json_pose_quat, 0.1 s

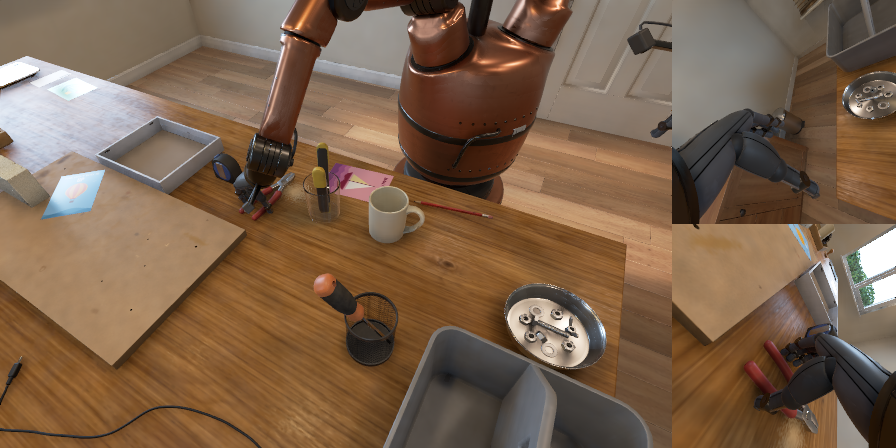R 232 -648 774, -10 14 -98, -75 -66 -2, 65, tips 12 0 105, 18 78 106, 3 79 106, -10 79 102. L 594 -27 1032, 0 0 -100, -100 0 0, 81, tips 13 10 103, 18 -89 104, 3 -89 105, -11 -90 102. Camera 881 -596 1359, -67 14 -73, 25 97 -5
{"right": {"position": [0.232, -0.648, 0.774], "rotation": [0.046, -0.908, 0.410, 0.075], "gripper": 0.065, "thumb": [0.012, 0.000, 0.105], "index": [0.018, 0.078, 0.106], "middle": [0.003, 0.079, 0.106], "ring": [-0.010, 0.079, 0.102]}, "left": {"position": [0.594, -0.027, 1.032], "rotation": [0.000, 0.707, -0.707, 0.000], "gripper": 0.081, "thumb": [0.013, 0.010, 0.103], "index": [0.018, -0.089, 0.104], "middle": [0.003, -0.089, 0.105], "ring": [-0.011, -0.090, 0.102]}}

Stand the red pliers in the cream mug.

{"right": {"position": [0.232, -0.649, 0.774], "gripper": 0.036, "thumb": [0.012, 0.012, 0.105], "index": [0.018, 0.067, 0.106], "middle": [0.003, 0.067, 0.106], "ring": [-0.010, 0.067, 0.102]}}
